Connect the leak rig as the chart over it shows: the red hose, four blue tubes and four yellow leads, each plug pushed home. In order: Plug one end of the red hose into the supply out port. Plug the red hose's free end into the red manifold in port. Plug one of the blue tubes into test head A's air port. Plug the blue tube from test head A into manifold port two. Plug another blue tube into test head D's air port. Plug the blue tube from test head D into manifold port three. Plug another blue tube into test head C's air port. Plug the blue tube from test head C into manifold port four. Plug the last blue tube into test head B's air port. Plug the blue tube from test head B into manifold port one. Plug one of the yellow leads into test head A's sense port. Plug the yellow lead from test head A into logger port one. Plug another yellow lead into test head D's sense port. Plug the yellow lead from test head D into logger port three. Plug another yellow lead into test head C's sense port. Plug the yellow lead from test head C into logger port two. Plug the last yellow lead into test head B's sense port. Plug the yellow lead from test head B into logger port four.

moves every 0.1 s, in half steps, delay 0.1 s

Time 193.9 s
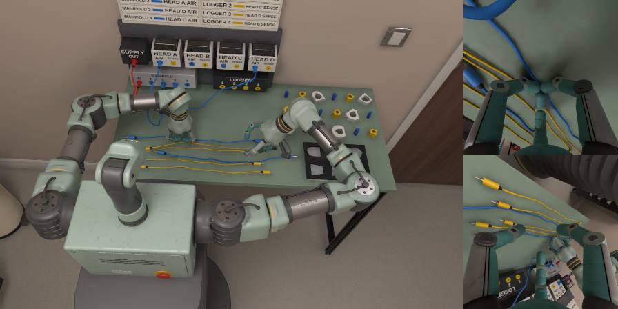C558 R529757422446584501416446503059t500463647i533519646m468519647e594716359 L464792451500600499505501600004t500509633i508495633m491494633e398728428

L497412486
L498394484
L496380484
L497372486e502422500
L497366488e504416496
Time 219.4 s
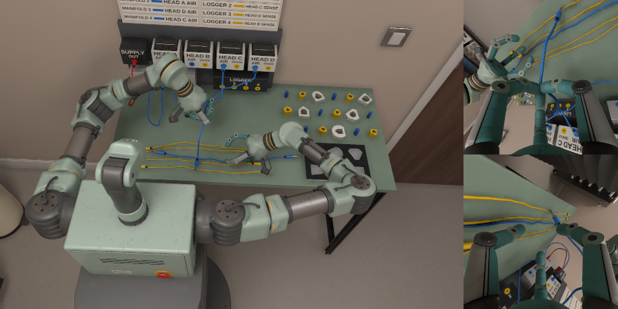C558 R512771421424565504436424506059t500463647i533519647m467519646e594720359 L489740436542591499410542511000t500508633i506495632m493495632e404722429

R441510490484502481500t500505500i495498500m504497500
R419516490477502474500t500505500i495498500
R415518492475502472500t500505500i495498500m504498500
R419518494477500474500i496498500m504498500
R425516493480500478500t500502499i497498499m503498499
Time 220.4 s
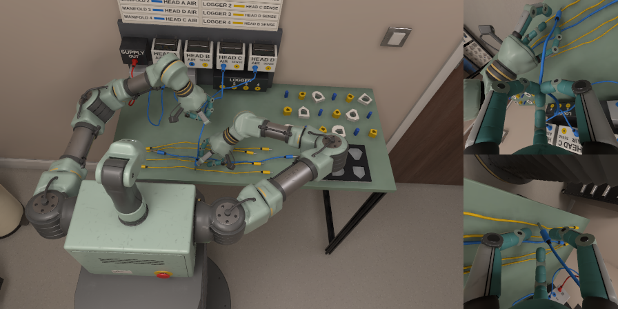C558 R487778419442580488419445522034t500474645i521512645m478513645e578716390 L489740436542591499410542511000t500508633i506495632m493495632e404722429

Rt500496501
R494498499
Rt500505500i496498500m503498500
Rt500505500m504498500
Rt500505500i495497500m504498500
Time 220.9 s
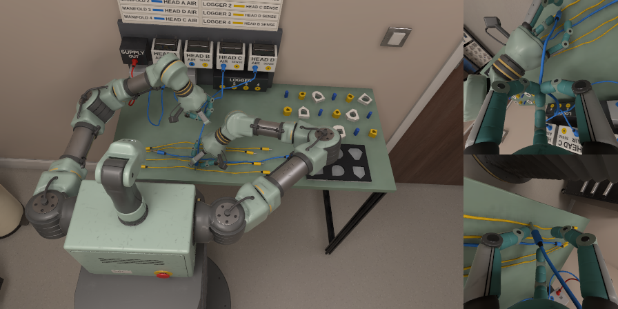C558 R481779419442581488419446522039t500472647i524513647m476514647e575715394 L489740436542591499410542511000t500508633i506495632m493495632e405722429

Rt500505500i495497500m504498500
Rt500505500i495497500m504497500
Rt500505500i495497500m504497500
Rt500505500i495497500m504497500
Rt500505500i495497500m504498500
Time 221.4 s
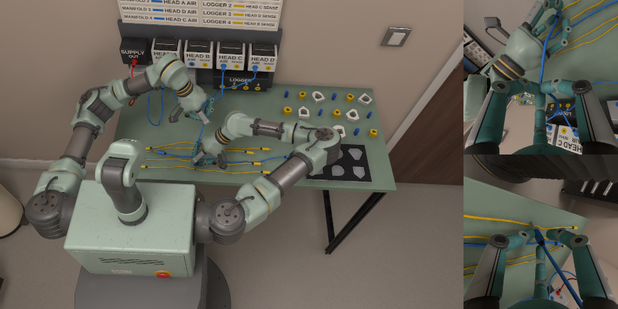C558 R481779419442581488419446522024t500480647i517510647m481511647e575715394 L489740436542591499410542511000t500508633i506495632m493495632e404722429

Rt500505500i495497500m505498500
Rt500505500i495497500m505498500
Rt500506500i494497499m505497500
Rt500504498i494497497m504497498
Rt500508495i487492492m512493493
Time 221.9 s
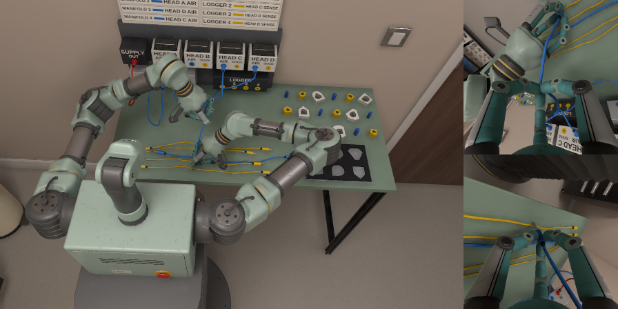C558 R481779419442581488419445522012t500487648i511507648m486508648e575715394 L489740436542591499410542511000t500508633i506495632m493495632e404722429

Rt500514491i481488486m519489487
Rt500515491i481489486m519490487
Rt500514492
R500496500502498498500m518491489 L494496499
R511482507511494493500 L482494502504506500500
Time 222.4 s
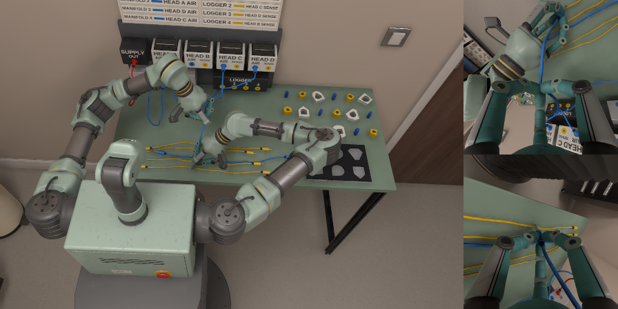C558 R481779419442581488419446522008t500488646i510505646m488506646e575715394 L489740436542591499410542511000t500508633i506495632m493495632e404722429

R524468518525488485500 L470494505508512499500
R532456523534484480500 L473492507510518497500
R534454523536484478500 L482494506510518497500
R535454525536484478500 L485492508510518497500
R535456527536484478500 L481494508510518499500
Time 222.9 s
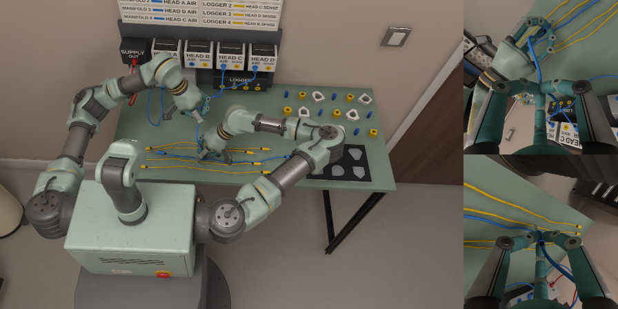C558 R486773423451587498413452506008t500488646i510505646m488507646e576709393 L485739437543590499412543521000t500508633i506495632m493495632e400721429

R533454531536482478500 L477494508510520499500
R529452533536482478500 L477494508510520499500
R524454536536482478500 L479492508510518497500
R520456536536484478500 L484492506510518497500
R516456537536484476500 L492492505510518497500
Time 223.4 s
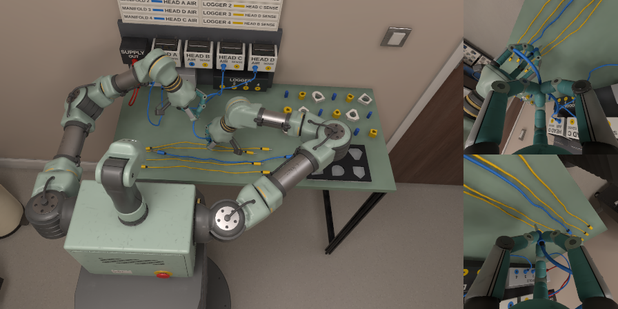C558 R494764431465592517407467483008t500488646i510505646m488507646e577702390 L481739440544590500416541536000t500508633i506495632m493495632e396720429

R514454539538484478500 L501492506510518497500
R514452539538482478500 L501492506510518499500
R514454539536482478500 L499494506510518499500
R514454539536484478500 L493494507510520499500
R514456537536484478500 L487494507510518497500
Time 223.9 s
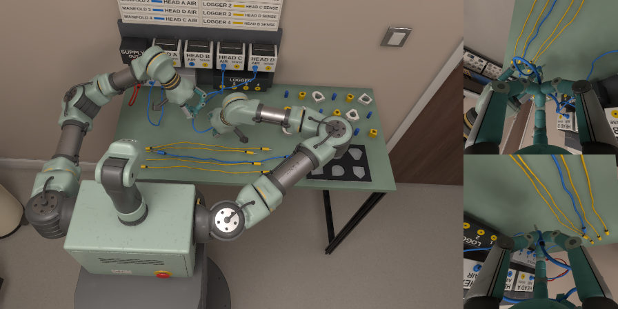C558 R498755440476589539407490465008t500488646i510505646m488507646e577697390 L481737441546589500423539550000t500508633i506495632m493495632e394718429

R514458537536484478500 L487492507510518497500
R514460537538482478500 L491494507510518497500
R514464535538482478500 L497494508510520497500
R513466531538482478500 L501494508510518497500
R513470529536484478500 L501492508510518499500
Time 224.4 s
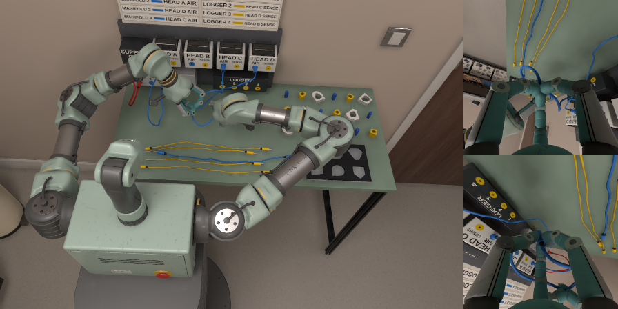C558 R502746450483579560413517454008t500488646i510505646m488507646e577696389 L479737444547588500432537563000t500508633i506495632m493495632e392718429

R511472529536484478500 L499492506510518499500
R509476527536484478500 L495492507510520497500
R509478525536482478500 L491494507510518497500
R509478525536482478500e513526491 L487494509510518497500i482513481
R511478527536482480500e513522487 L487494507510518499500
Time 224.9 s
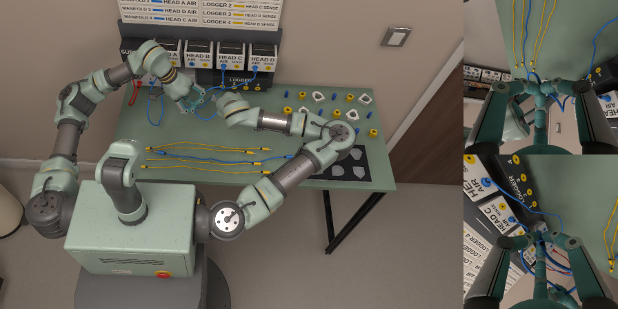C558 R505741456486564576423541452008t500488646i510505646m488507646e579700388 L479736446548587499441533574000t500508633i505494633m492495632e391716429

R511478527538484480500e511526489 L487492507510518499500
R511478527538484478500 L487492509510518497500t500485488i482513482m517511484
R511478525538484478500 L489492509510518497500t500494497i491508493m509506495
R509478525534484479500 L489494507510518497500t500517510i513495509m488494510
R506482518526488475500 L492496503t500533513i531484513m471484514
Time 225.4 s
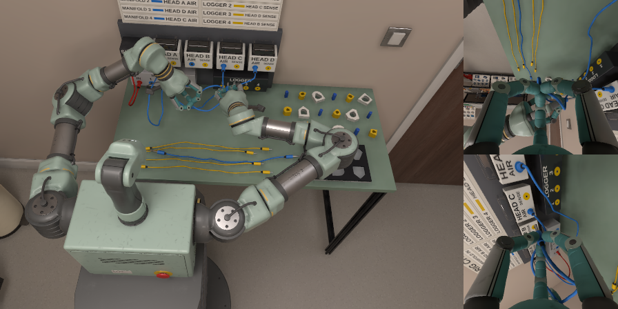C558 R508736464484541590439567458008t500488646i510505646m488507646e582705385 L477734448550587499454528584000t500508633i505494633m492495632e389715429

R503486508517494472500 L494496501504506500500t500537511i534482512m467481513
R498492500511500471500 L492490499t500522504m478488506
R496494498509502471500 L488480497t500508501i510495501m491495501
R498494498507504471500i481491488 L476462498m498499500
R498494496507504471500 L466446497
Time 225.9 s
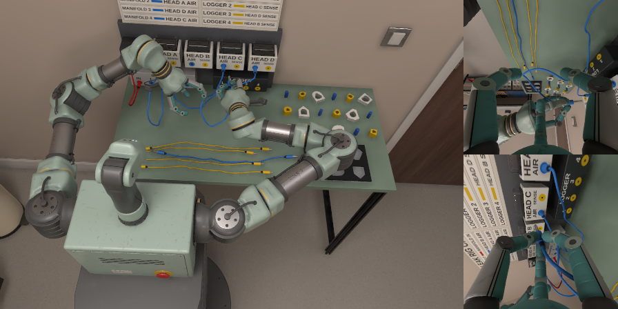C558 R509733466487532594456583466008t500488646i510505646m488507646e581706385 L476733449550586499459525588073t500545647i538478647m461478647e387714429

R498494496507504471500 L453430497500502502500
R491496495505502471500 L445422493500506502500
R479498492505502473500 L434428486503510506500
R463504490504502478500 L428442479505516510500e460450486
R438512486504502483500 L419464470510522515500e452456483
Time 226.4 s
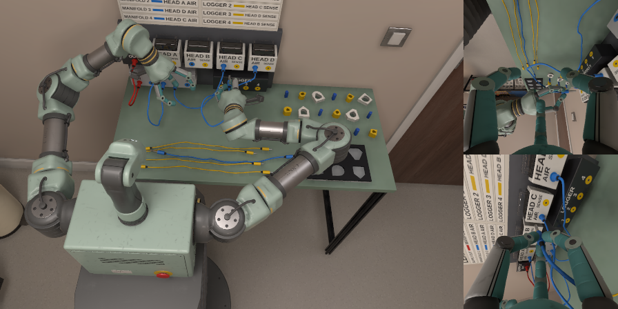C558 R508733466495529596475592471008t500488646i510505646m488507646e577704391 L466720449549587498461524589074t500545647i539478647m461478647e381704427

R420520484503502490500 L414480462512528519500e450460481
R406522481501502492500 L407492459512532523500e443464478
R398524480501502494500 L405496455512534523500
R396528480501500494500 L405500453513536525500
R398536486502500496500e389534573 L406500449513536525500
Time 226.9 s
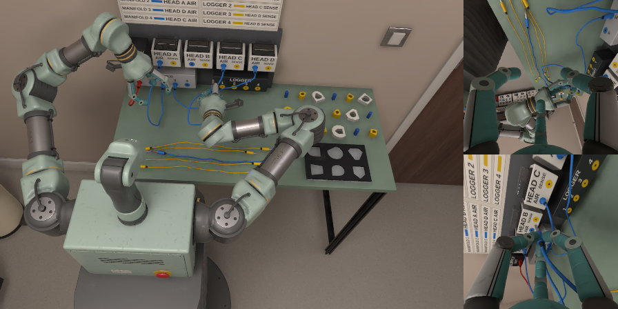C558 R492737463499527596483595473008t500488646i510505646m488507646e561706407 L447715442536593497477512597074t500545647i539478647m461478647e369695422

R412550501501500494500 L409500451513536525500
R423564516 L415498454512532523500
R439582530501502494500 L442498468508522517500
R450592541501500494500 L472498483503512510500
R463592550501500494500e447540517
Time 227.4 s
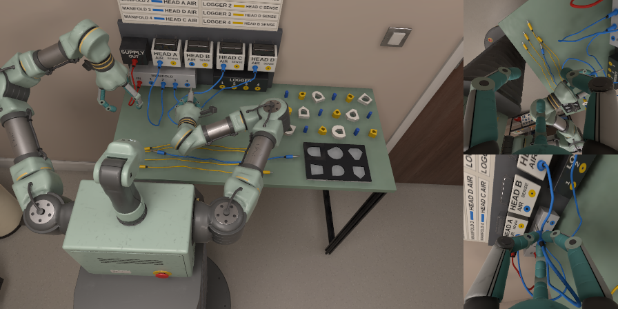C558 R473749465501527596486596474008t500488646i510505646m488507646e540717420 L428716432519598499501500600074t500545647i539478647m461478647e356688415

R474584557502500496500
R482570562
R490556563
R494546565
R498536562
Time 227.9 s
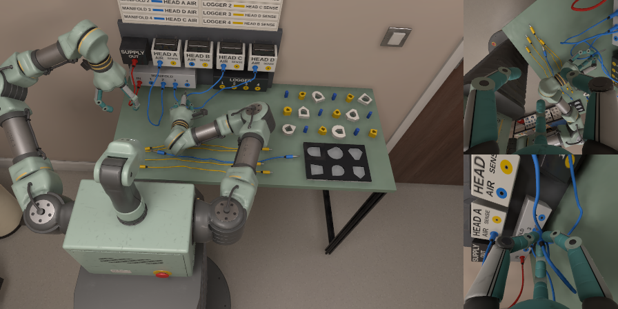C558 R467766476502526597489596475008t500489646i510505646m488507646e530724423 L427716432517598499503501600074t500545647i539478647m461478647e356687414

R500524544
hold
hold
hold
hold
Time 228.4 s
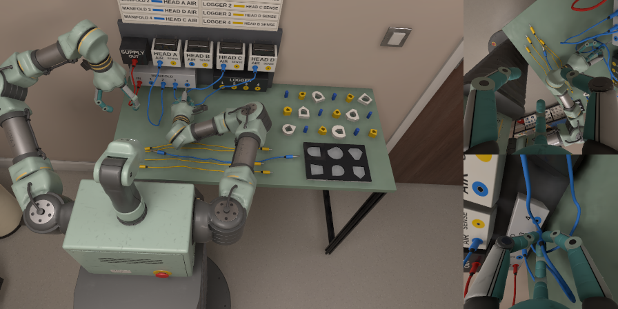C558 R466773487502526597489596475008t500489646i510505646m488507646e527725423 L427716432517598499503501600074t500545647i539478647m461478647e356687414

hold
R502498500 L502498498
R504498500 L504498498
hold
hold
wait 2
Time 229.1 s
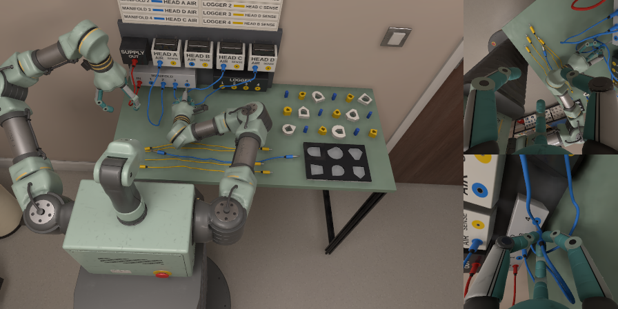C558 R467773487502526597489596474008t500489646i510505646m488507646e528725423 L427716432517598499503501600074t500545647i539478647m461478647e356687415

R498490498500500484500e482484506
R494482499499500468500e471474509
R490476499500500456500e457462512
R490476501499500454500e459468510
R490476503499500454500e457466510
R490474503497500454500i480492488 L502496498
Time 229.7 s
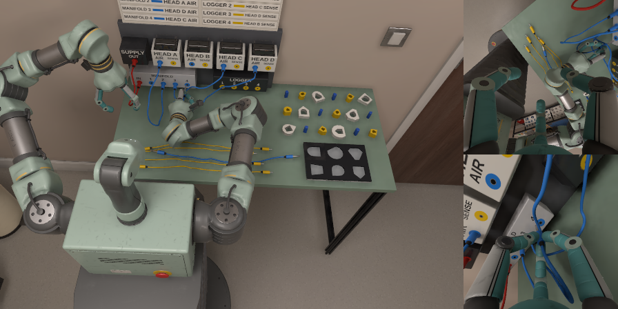C558 R465770487507525597511596474008t500489646i510505646m488507646e522719425 L427716432517598499503501600074t500545647i539478647m461478647e356687415

R490476501497500454500
R490474503499500454500
R492474503499500454500
R492476501500500458500i481489488m518490489
R494480499499502470500
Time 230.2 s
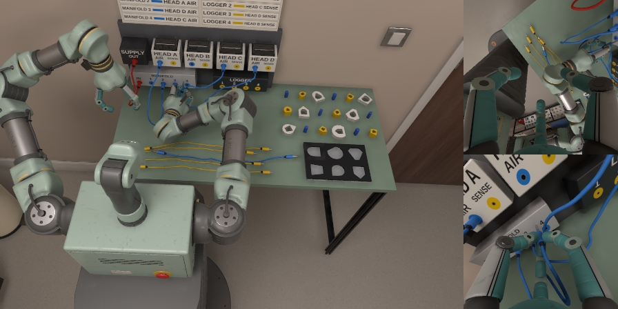C558 R463766488515522596543586473008t500489646i509506646m488507646e513713426 L427716432517598499503501600074t500545647i539478647m461478647e356687414

R498490498
hold
hold
hold
R508518495
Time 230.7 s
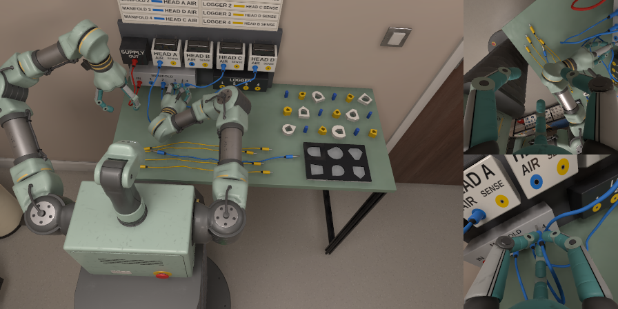C558 R463763489519521596554579472008t500489646i510505646m488507646e510711426 L427716432517598499503501600074t500545647i539478647m461478647e356687414

R514540495
R520554496e514554501 Le502502502
R518550496e520562498
R514534497e516546498
Re508524499
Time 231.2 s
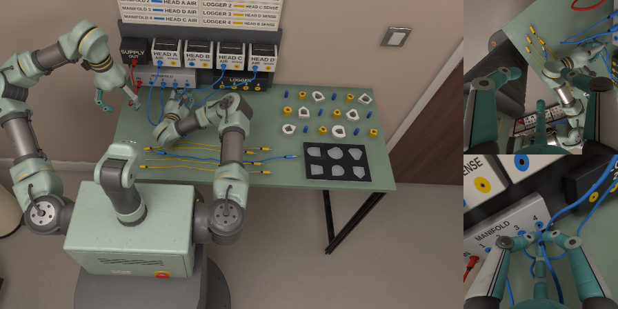C558 R465771488519521596554579472008t500489646i510505646m488507646e512718426 L427716432518598499503501600074t500545647i539478647m461478647e356687414

hold
hold
hold
hold
R502500504502498500500
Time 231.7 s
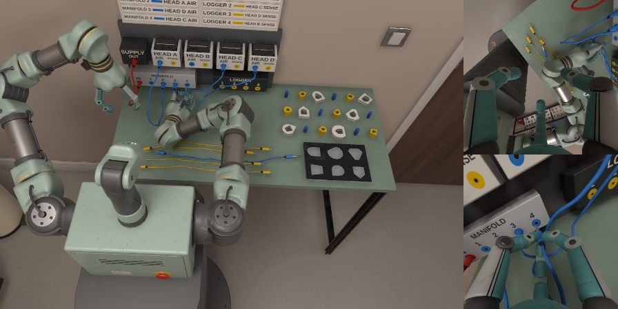C558 R466773488519521596554580472008t500489646i510505646m488507646e513721426 L427715432518598499503501600074t500545647i539478647m461478647e356687414

R503504512502496500500
R504504516
R504500516
R501496514
R501496512
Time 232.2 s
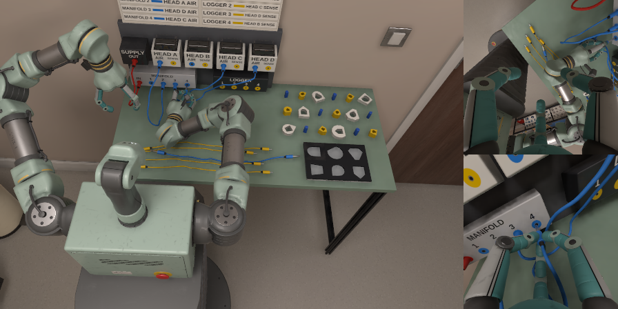C558 R466774491517520597555580474008t500489646i510505646m488507646e513721426 L427716432517598499503501600074t500545647i539478647m461478647e357688414

hold
hold
hold
hold
R501496510t500520488i474485480m525486482
R500496522t500522486i472484477m527484479e496510500
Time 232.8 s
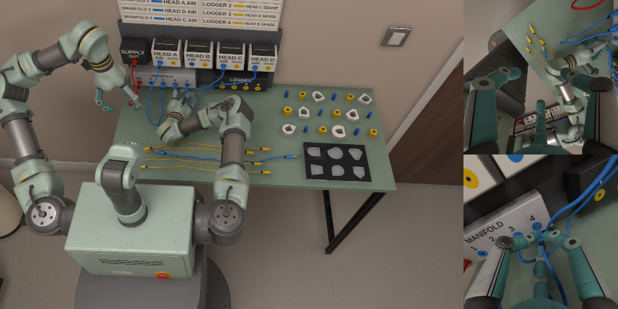C558 R466774493517520596555580474008t500489646i510505646m488507646e513721426 L427716432517598499503501600074t500545647i539478647m461478647e357688414

R501496530i471484476e500514500
R501498532m528484479e502516500
R504498538e496510500 Le500500502
R502496538e492504501
R501496532e490498501
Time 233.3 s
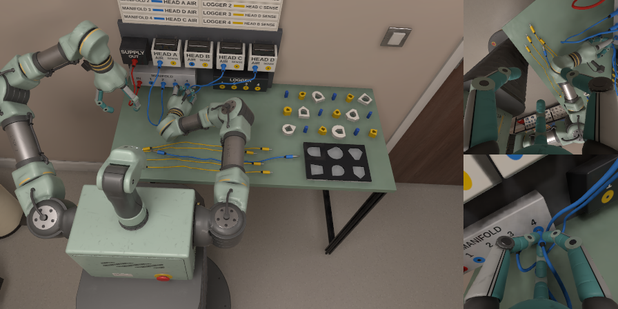C558 R466774498517520596555580474007t500490645i510506646m489508646e513723426 L427715431517598499503501600074t500545647i539478647m461478647e357688414

Re492502501
R501496510
R503496506
R502496500
R501496494
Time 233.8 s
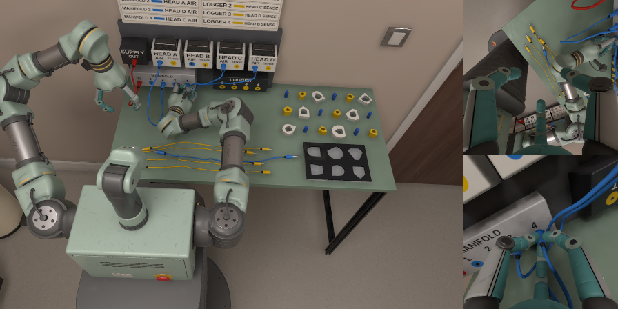C558 R466774499517520596555580474007t500490644i510506646m489508645e512723426 L427715431517598499503500600074t500545647i539478647m461478647e357688414

R499496494
R499496494
hold
hold
hold
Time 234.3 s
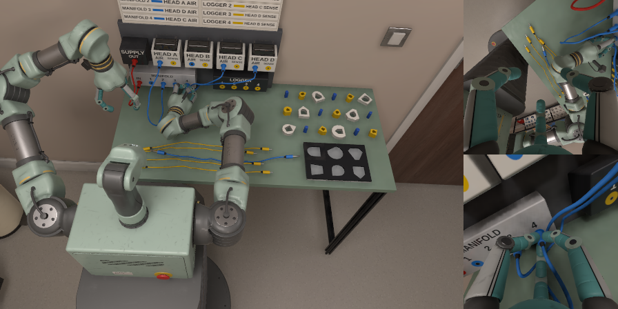C558 R466774499517520596555580474007t500490645i510505646m489508646e513723426 L427716432517598499503501600074t500545647i539478647m461478647e357688414

Ri472484477m527483479
Rt500512492i480489485m519488486
Rt500496499i498499496m502498496
Rt500485501i511507500m490505500
Rt500484502i514509501m488506501
Ri514509502m488506502
Rt500496501i508505501m494503501
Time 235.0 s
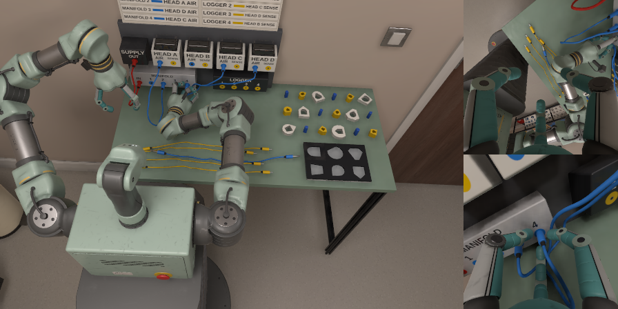C558 R466774499517520597555580474032t500475646i520512646m480512646e513723426 L427716432517598499503501600074t500545647i539478647m461478647e357688414

Ri502501501m498501501
Ri499499500
hold
R501494494
R501486472m501500500
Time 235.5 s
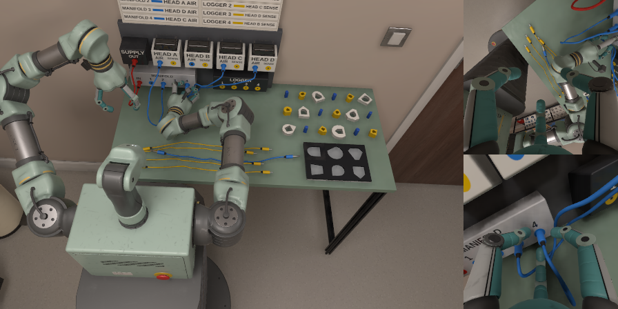C558 R466774499517520597555580474038t500473647i523514646m477514647e513723426 L427716432517598499503501600074t500545647i539478647m461478647e357688414

R501474448
R499462430500500502500
R499454426500500504500
R498450424497502510500
R500452422494504517500
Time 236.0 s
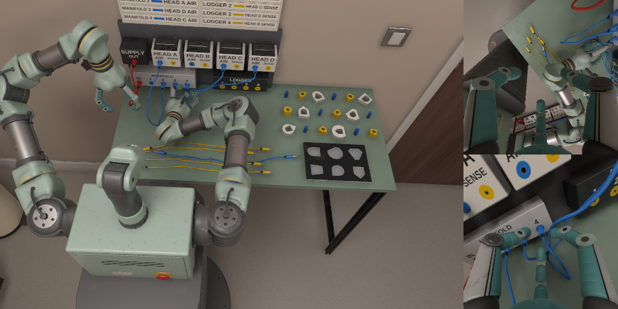C558 R466768487516520597553580474037t500473647i523514646m477514647e517721426 L427716432518598499503501600074t500545647i539478647m461478647e357688414

R500456422488508525500e524492496
R502460421485510534500e524492498
R502464423484510538500e522488496
R505470425482510540500
R507466433482510542500
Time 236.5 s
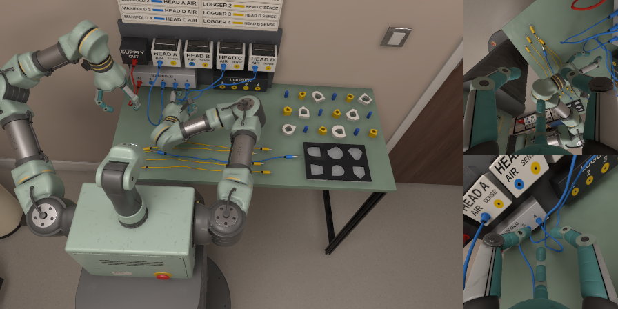C558 R466760470516534593533587463037t500473647i523513646m477514647e523720425 L427716432517598499503501600074t500545647i539478647m461478647e357688414

R512470439482510542500
R519476446482510542500
R523476449482510542500
R527480451480510542500
R527480451480510542500
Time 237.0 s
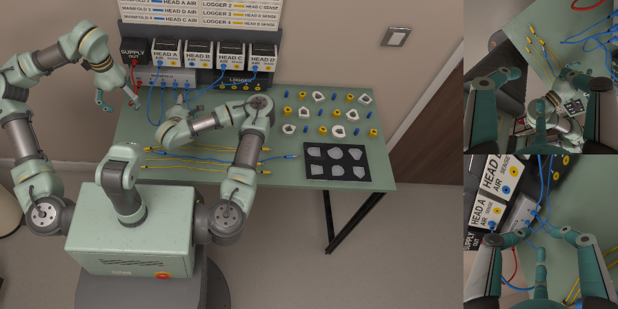C558 R469755458509550586502586450037t500473647i523513646m477514647e531715423 L427716432518598499503501600074t500545647i539478647m461478647e356688414

R529482453480512542500
R529484453480512540500t500496500i504502500m496502500
R532488459480514538500t500489500i509505500m490505500
R534492462477516534500i509505500
R539494468475520531500
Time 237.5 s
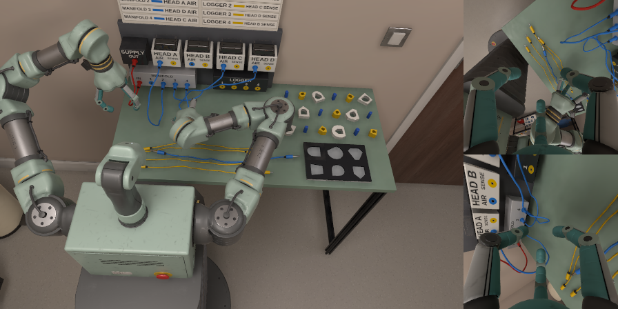C558 R475752448498563577472574439050t500466647i528516646m472516647e544712418 L427716432518598499503501600074t500545647i539478647m461478647e356688414

R543496470473524529500
R548498473471526527500
R550500475471526527500
R550500477471526527500
R550502477471526527500
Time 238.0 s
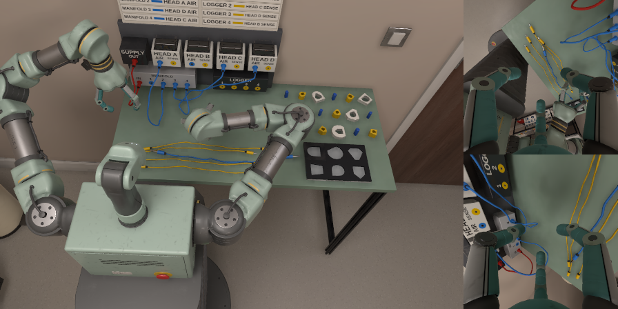C558 R484752443496576565448554433059t500462647i533519647m468519647e556710411 L427716432517598499503501600074t500545647i539478647m461478647e356688414

R550502477470526525500e559516452
R550502477470526525500
R548500475470526525500
R548496477471526527500
R548498475471524527500
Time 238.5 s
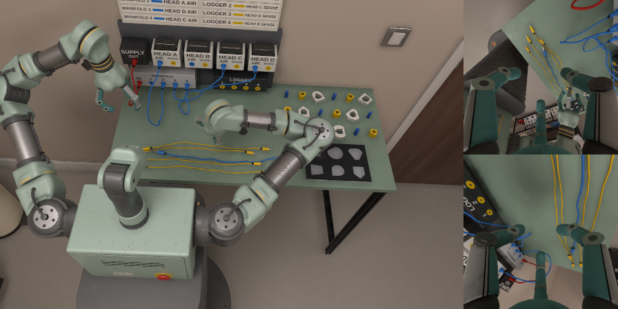C558 R496754437490588545425524438059t500462647i533519647m468519647e569712400 L427716432517598499503501600074t500545647i539478647m461478647e357688413

R552502475471526527500
R552504475470526525500
R550504475470526525500
R548504477470524525500
R548502477471524527500 L506502497t500496496i496502496m504502496
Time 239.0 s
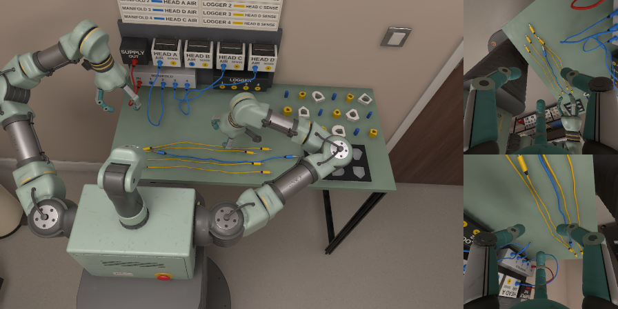C558 R507755432479594528413494452059t500462647i533519647m468519647e581715387 L427716432517598499503501600074t500545647i539478647m461478647e357688413

R550502477470526525500 L540516494500500502500t500491491i490506487m511506487
R550502477470526525500 L579530490500502504500t500488488i489506487m511506487
R550504477470526525500 L609540489501502506500t500488490i491505491m509505491
R552506477471526527500 L622544490501502508500i491505497m509505497
R552506475471526527500 L624546490501502508500t500496498i491505499m509505499
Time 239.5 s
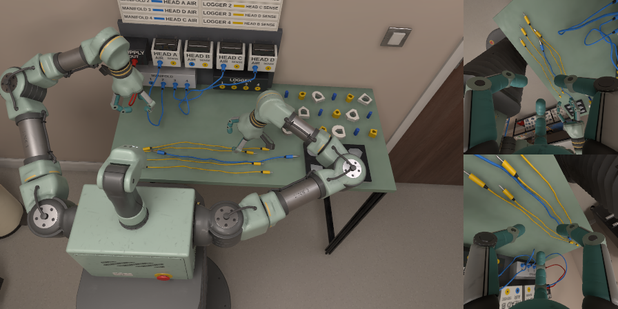C558 R518756427464592512409468474059t500462647i533519647m468519647e588717374 L441721431515599499503501600044t500530634i526485633m474485633e367690418

R552504475471526527500 L622548490503502508500t500497499i491506499m509505499
R550504475470526525500 L620548490503502506500t500495500i495503500m505503500
R552504477472524523500 L620548490503502506500t500494500i496502500m504502500
R560502482481516516500 L617550488501502506500t500495500i498501500m502501500
R571500487491508509500 L613554487501502506500t500496500e623532506
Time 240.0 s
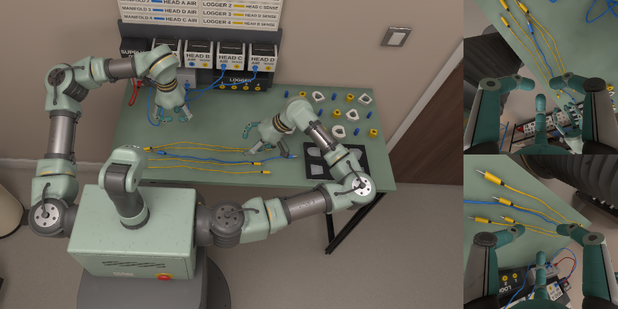C558 R529757422448585501415448500059t500462647i533519647m468519647e593720361 L468732429508600499505500600024t500523633i516491633m484491633e393692425

R580496492 L603566482501502506500t500496500
R578496494 L588576477501500506500t500498499i496502498m504502498
R554498497 L570592473501500506500t500498500i499500500m500501500
L552602475502502504500i501500500m499500500
R506496497 L538608480502502504500i502499501
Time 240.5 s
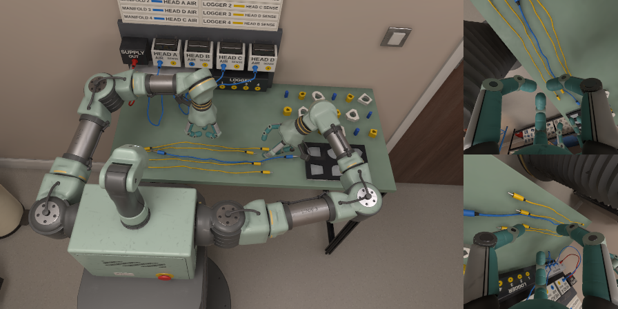C558 R545758421445584500416445503059t500462647i533519647m468519647e595719353 L489749425503600499506501600018t500518632i514492632m486492632e416701425

R498496498 L527606487
L518602500500500502500
L513598509500500502500
L508594519
L504584522
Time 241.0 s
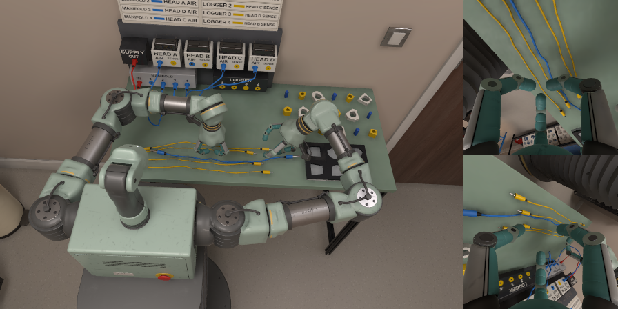C558 R545758421445584500416446503059t500462647i533519647m468519647e595719352 L494772425500600499506501600019t500518633i515491633m485491632e424715425

L500558518e504548498
hold
hold
hold
hold
hold
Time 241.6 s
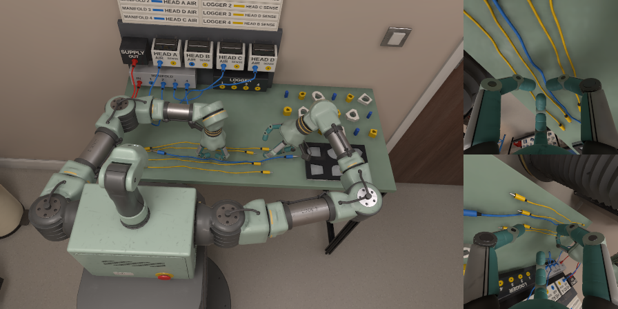C558 R545758421445584500416446503059t500462647i533519647m468519647e595719352 L495782428500600500506500600019t500518633i515491633m485491632e424724425

hold
R496496498 L496496498
hold
R496496498 L496496498
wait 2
L496518498500504500500
L494536501500506500500
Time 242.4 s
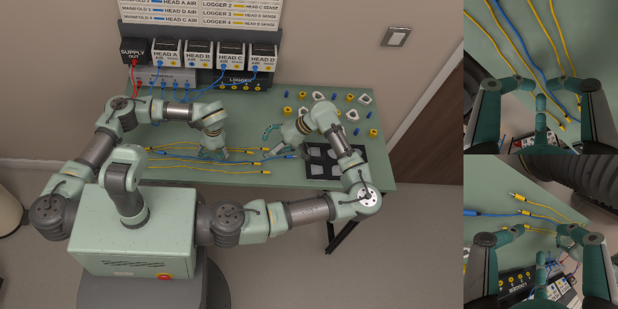C558 R545758421445584500416446503059t500462647i533519647m468519647e595719353 L495782428500600500506500600019t500518633i515491633m485491632e424724425

L494548501500506500500
L496544500
L496536498500504500500
L496528496
L496516496
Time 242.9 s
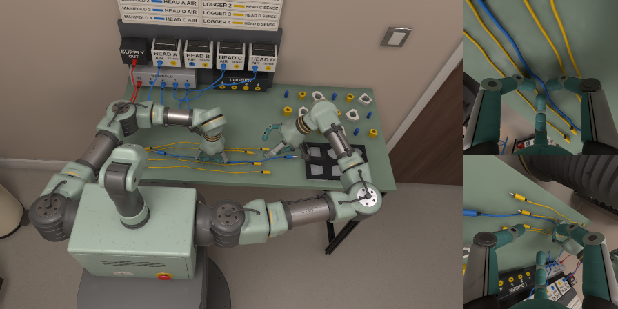C558 R545758421446584500416446503059t500462647i533519647m468519647e595719353 L494791428500600499510501600019t500518633i515491633m485491632e424729425

hold
hold
Lt500495500i497501501m503501501
Li496502501m504501501
Lt500495500
